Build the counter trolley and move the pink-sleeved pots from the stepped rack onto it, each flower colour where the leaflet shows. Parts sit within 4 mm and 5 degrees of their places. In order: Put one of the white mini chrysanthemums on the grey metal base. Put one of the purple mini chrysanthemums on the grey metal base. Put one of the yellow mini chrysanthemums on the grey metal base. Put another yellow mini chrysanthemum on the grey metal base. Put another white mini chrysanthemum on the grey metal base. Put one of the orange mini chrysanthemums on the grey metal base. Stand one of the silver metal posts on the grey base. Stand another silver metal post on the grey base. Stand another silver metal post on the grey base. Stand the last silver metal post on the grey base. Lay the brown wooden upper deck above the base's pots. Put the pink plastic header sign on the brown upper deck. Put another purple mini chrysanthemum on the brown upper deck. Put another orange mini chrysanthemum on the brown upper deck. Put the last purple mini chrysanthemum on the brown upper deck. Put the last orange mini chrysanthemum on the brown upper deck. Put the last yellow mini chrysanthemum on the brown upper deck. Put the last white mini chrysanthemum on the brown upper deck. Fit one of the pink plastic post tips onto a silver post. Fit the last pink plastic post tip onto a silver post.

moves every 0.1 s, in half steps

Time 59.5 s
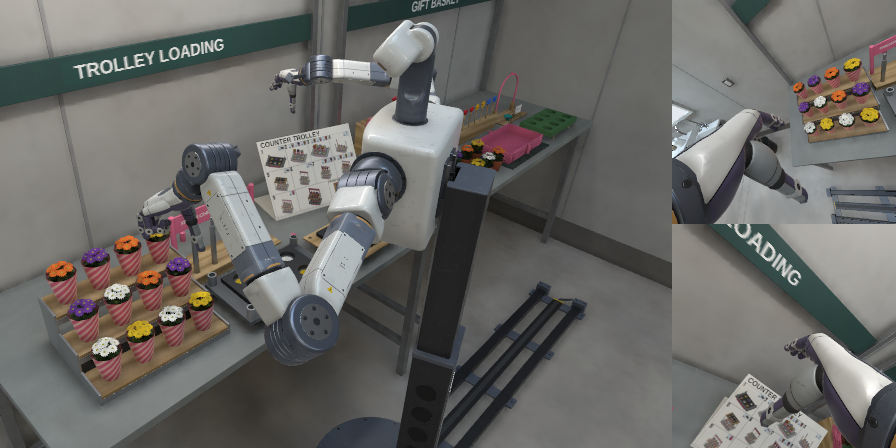C531 R466659699476592530439462570096t515488623i521606624m504606625r487607622l472604602e574635686 L429654479500600500593500462096t515512623i523394624m506394625r490460566l479461560e493655419

R532504562506510506500
R518502537504506504500
R507502516
hold
hold
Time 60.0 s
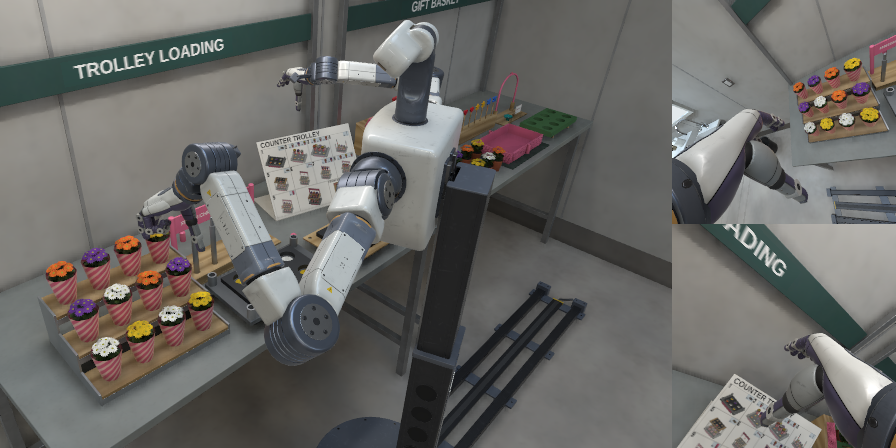C531 R470660708474591534444458571096t515488623i521606624m504606625r487607622l472604602e580635685 L428654479500600500593500462096t515512623i523394624m506394625r490460566l479461560e493655419

hold
hold
hold
Le494510506
Le485522511
Le479530517
